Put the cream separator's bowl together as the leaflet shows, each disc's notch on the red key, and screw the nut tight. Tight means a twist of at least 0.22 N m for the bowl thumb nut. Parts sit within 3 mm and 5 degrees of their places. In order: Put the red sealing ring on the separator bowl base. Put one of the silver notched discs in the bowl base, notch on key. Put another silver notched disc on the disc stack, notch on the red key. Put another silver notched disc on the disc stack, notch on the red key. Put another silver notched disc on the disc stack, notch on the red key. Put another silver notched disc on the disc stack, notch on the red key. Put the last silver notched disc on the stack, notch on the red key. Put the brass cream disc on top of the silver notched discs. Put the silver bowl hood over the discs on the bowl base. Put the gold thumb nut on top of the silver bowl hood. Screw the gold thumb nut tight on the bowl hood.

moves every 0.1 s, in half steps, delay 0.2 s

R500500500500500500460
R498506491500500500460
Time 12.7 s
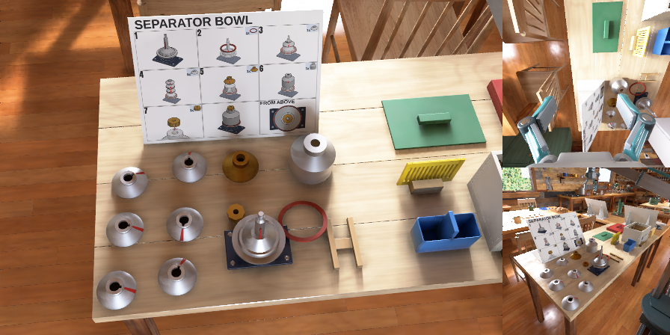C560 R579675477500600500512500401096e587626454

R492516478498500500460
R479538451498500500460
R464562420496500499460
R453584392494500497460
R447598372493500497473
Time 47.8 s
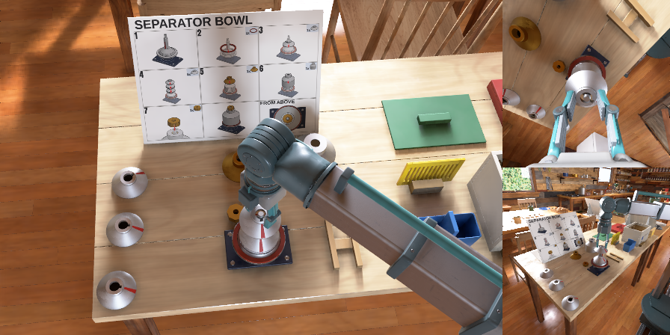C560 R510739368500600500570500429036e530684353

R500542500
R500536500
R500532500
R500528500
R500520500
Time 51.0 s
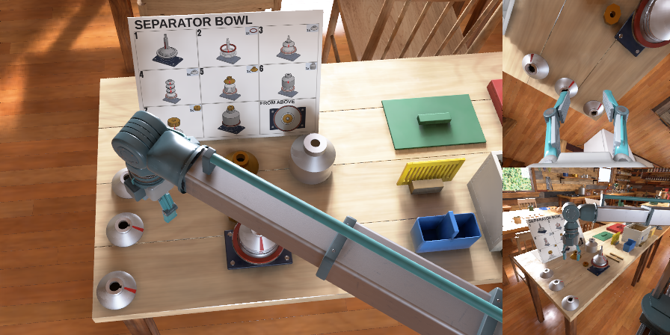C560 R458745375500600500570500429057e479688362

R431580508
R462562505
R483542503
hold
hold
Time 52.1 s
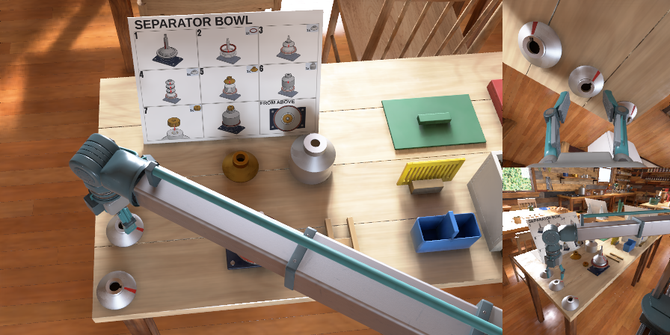C560 R438764377500600500570500429057e460706365

R500546502
R502542502
R500532502
R500520500
R500510500
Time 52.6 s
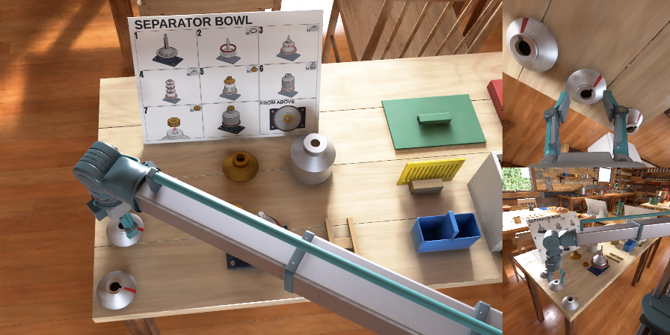C560 R438771377500600500570500429057e460711365

hold
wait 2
R500500500500500500460
R500500500500500500460
R500500500500500500460
R500500500500500500460
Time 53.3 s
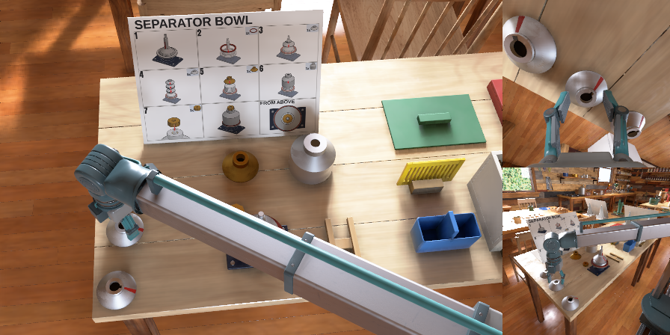C560 R438773377500600500570500429057e460714365

R500500500500500500460
hold
hold
hold
R500494500500502500500
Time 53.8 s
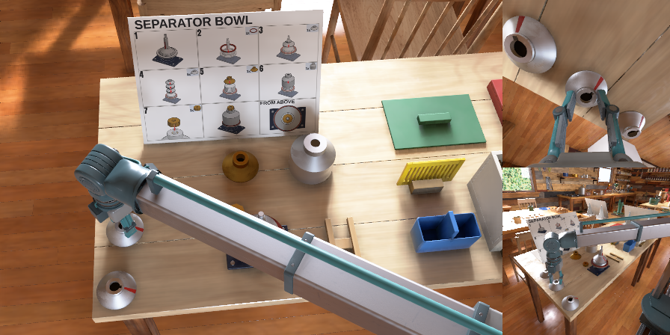C560 R438773377500600500570500429037e460713365

R500480500500508500500
R511454498500520500500
R527424497500534500500
R554400494500546500500
R583386489500556500500
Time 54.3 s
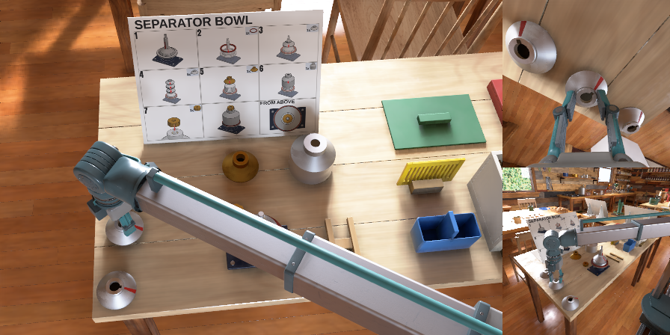C560 R438769377500600500566500425037e460711365

R608384486500562500500
R621384484500564500500
R625384485500566500500
R627386483498566498500
R629388484498566498500
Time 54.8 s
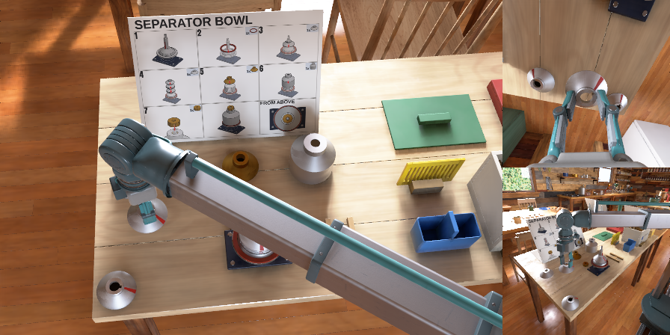C560 R456747375499600500533501406037e476693363

R635394485498566500500
R642406482500568500500
R648420481500568500500
R650444481500568498500
R648470481500564498500
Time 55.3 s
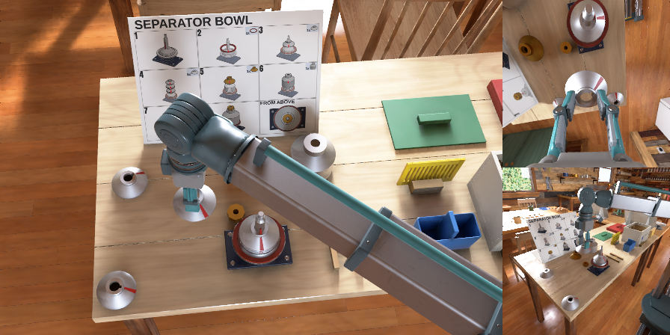C560 R482727372499600500489500401037e500674359

R629500484500558498500
R602526487500550500500
R567540490498540500500
R535542496498528500500
R514530499
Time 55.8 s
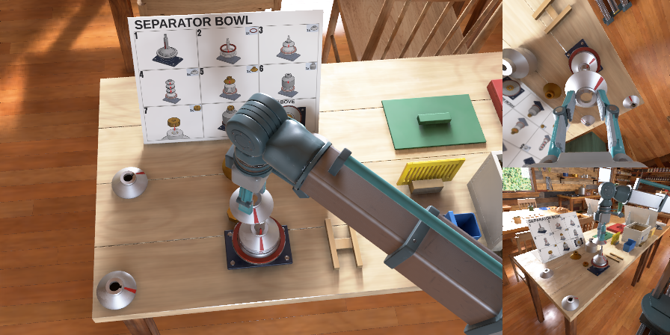C560 R507723368500600500450500413037e526669354

hold
hold
hold
R500502500
hold
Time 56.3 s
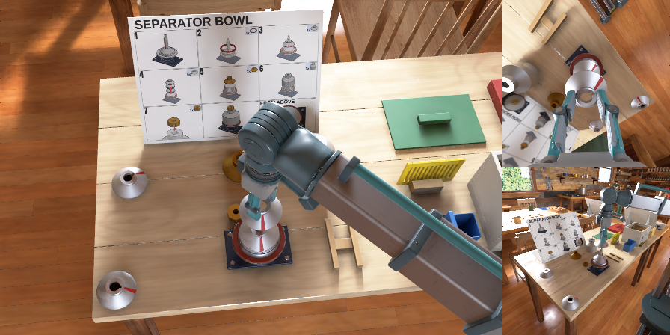C560 R510728368500600500443500418037e530674354

hold
R500518500
R500538498
R500566498
R500584498
R500586500
R500574500
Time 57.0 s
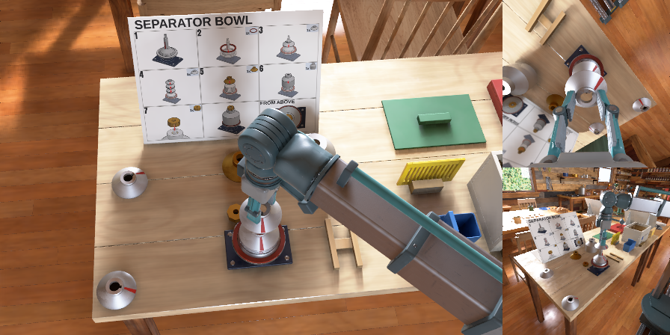C560 R510733368500600499443500418037e530678353

R500560500
R500548502
R500540502
R500530502
R500520502
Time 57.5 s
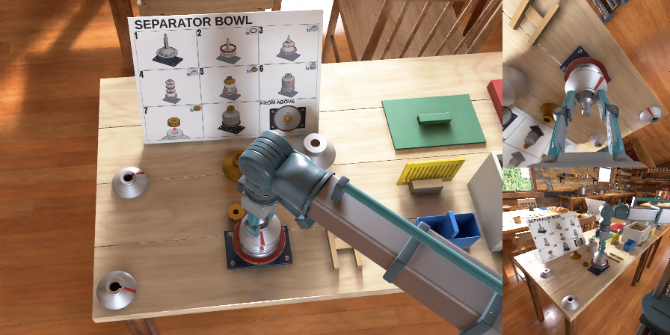C560 R511747368500600499443499418037e531691353

hold
hold
hold
R500500500
hold
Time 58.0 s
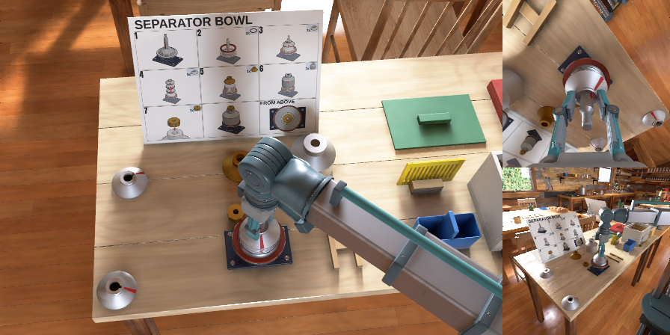C560 R511751368500600500443499418037e531694353

hold
hold
hold
hold
hold
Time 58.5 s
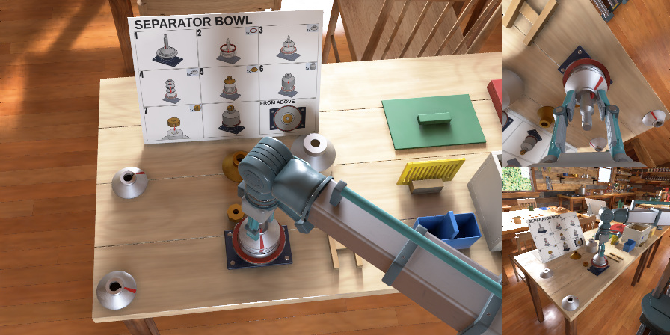C560 R511751368500600500443500418037e531694353

hold
R500500500500500500519
hold
hold
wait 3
R500496500
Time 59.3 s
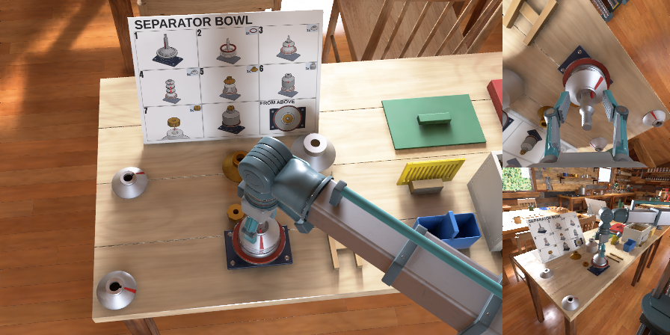C560 R511751368500600500443500418056e531694353

R500484500
R498462502
R498424502
R492392499
R471386491
R439406478
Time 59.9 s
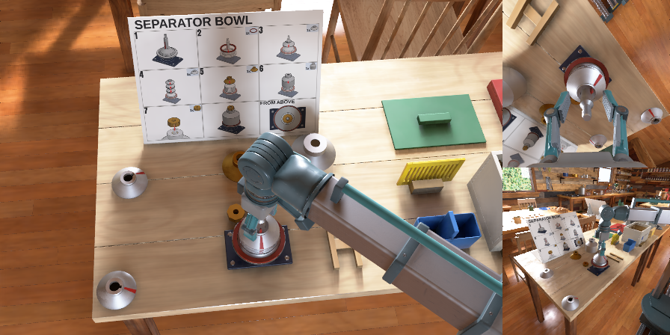C560 R510746368500600500443500418056e531690353

R397446464
R363484452
R341516446
R334538442
R334554442
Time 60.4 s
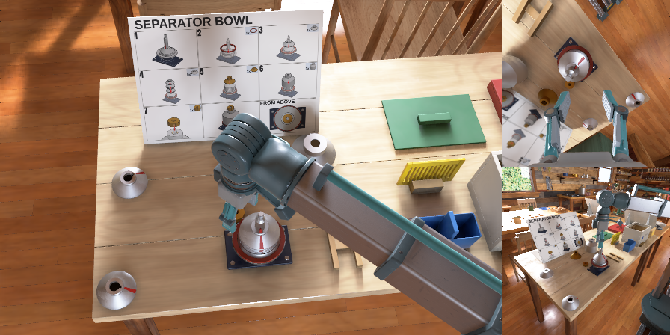C560 R498730364500600500443500418056e518676350

R338566443
R340576444
R345584447
R353590448
R364592452
